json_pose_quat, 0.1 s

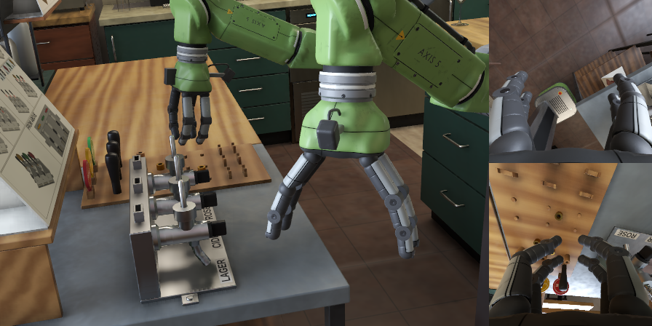R 551 -216 105, 17 5 -98, -25 97 1, 24, tips 18 -20 147, 18 20 146, -18 20 147, -18 -20 146. L 422 360 169, 11 16 -98, 84 -54 0, 126, tips 18 74 147, 18 -74 147, -18 -74 147, -18 74 147. Base. Camera 607 924 501, -13 -92 -38, -98 17 -7
{"right": {"position": [0.551, -0.216, 0.105], "rotation": [0.087, -0.127, 0.988, 0.016], "gripper": 0.024, "thumb": [0.018, -0.020, 0.147], "index": [0.018, 0.020, 0.146], "middle": [-0.018, 0.020, 0.147], "ring": [-0.018, -0.020, 0.146]}, "left": {"position": [0.422, 0.360, 0.169], "rotation": [0.046, -0.874, -0.476, -0.086], "gripper": 0.126, "thumb": [0.018, 0.074, 0.147], "index": [0.018, -0.074, 0.147], "middle": [-0.018, -0.074, 0.147], "ring": [-0.018, 0.074, 0.147]}, "base": [0.000, 0.000, 0.000]}

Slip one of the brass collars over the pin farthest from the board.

{"right": {"position": [0.545, -0.240, 0.074], "rotation": [0.098, -0.144, 0.985, 0.014], "index": [0.018, 0.020, 0.147], "ring": [-0.018, -0.020, 0.147]}, "left": {"position": [0.422, 0.359, 0.169]}}
